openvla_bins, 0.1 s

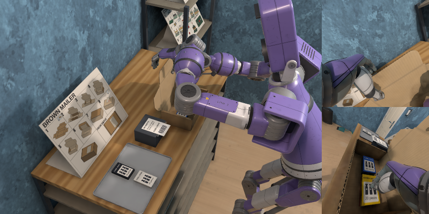R 140 -40 1811, 0 73 68, -77 43 -47, 0, tips 13 54 120, 22 46 124, 3 50 124, -13 50 122. L 18 -182 1614, -19 66 73, 89 42 -16, 66, tips 15 -6 124, 21 -87 125, 3 -87 125, -12 -88 122. Base. Camera 2067, 0 -73 -68

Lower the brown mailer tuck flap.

128 128 128 128 128 128 0 128 128 128 128 128 128 128 128 128 128 128 128 128 129 129 128 128 128 176 128 128 128 128 128 128 128 128 128 128 128 128 128 128 128
